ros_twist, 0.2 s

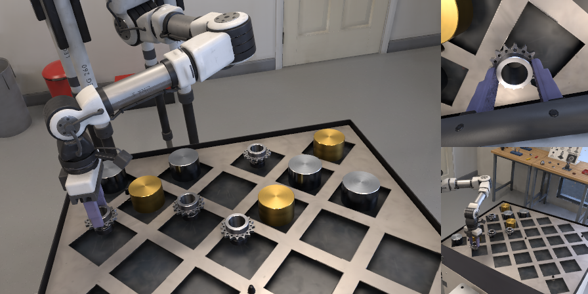R 626 -306 66, 11 -5 -99, 90 -42 12, 45. Base. Camera 1230 -342 676, -66 37 -65, 55 83 -8

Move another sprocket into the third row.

twist: {linear: {x: 0.006, y: -0.002, z: -0.014}, angular: {x: 0.00, y: 0.00, z: 0.00}}
gripper: {position: 0.035}
cmd_vel: {linear: {x: 0.000, y: 0.000}, angular: {z: 0.00}}
